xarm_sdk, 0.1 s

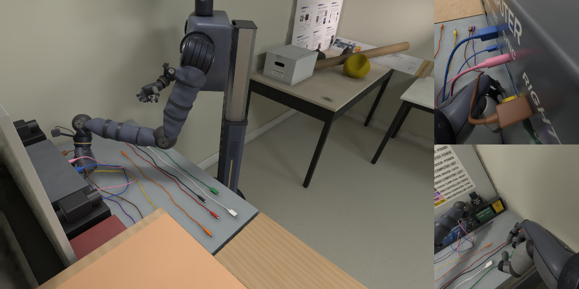R 319 -84 161, 0 87 -50, 100 1 0, 13, tips 17 27 107, 17 67 108, 6 43 74, -10 40 66, -21 39 59. L 538 353 48, 53 12 -84, 66 -68 32, 2, tips 17 -34 105, 18 -58 108, 7 -45 62, -10 -43 56, -22 -42 51. Base. Camera 58 1108 786, -7 -80 -59, -100 4 6
right.set_servo_cartesian([318.6, -84.4, 161.1, 179.8, -59.9, 90.5])
right.set_gripper_position(118)
right.move_thumb(16.8, 26.9, 106.7)
right.move_index(17.3, 67.3, 108.0)
right.move_middle(6.4, 43.2, 74.0)
right.move_ring(-9.8, 40.2, 65.8)
right.move_little(-21.0, 38.7, 59.3)
left.set_servo_cartesian([538.4, 352.7, 47.9, 159.0, -26.0, 54.0])
left.set_gripper_position(18)
left.move_thumb(17.4, -34.3, 105.5)
left.move_index(18.3, -57.7, 108.0)
left.move_middle(6.8, -45.0, 62.4)
left.move_ring(-10.2, -43.3, 56.4)
left.move_little(-21.8, -41.6, 51.0)
base.move(0.0, 0.0, 0.0)

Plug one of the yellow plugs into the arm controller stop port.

right.set_servo_cartesian([318.9, -84.1, 161.0, 179.8, -59.9, 90.5])
right.move_index(17.7, 67.8, 108.1)
right.move_middle(6.4, 43.8, 73.5)
right.move_ring(-9.8, 40.1, 65.8)
right.move_little(-20.7, 38.7, 59.3)
left.set_servo_cartesian([536.7, 351.2, 48.2, 159.1, -25.6, 53.9])
left.set_gripper_position(0)
left.move_thumb(19.4, -46.8, 98.9)
left.move_index(21.3, -43.8, 100.1)
left.move_middle(6.7, -45.0, 62.3)
left.move_ring(-10.4, -43.1, 56.4)
left.move_little(-21.1, -41.6, 51.8)
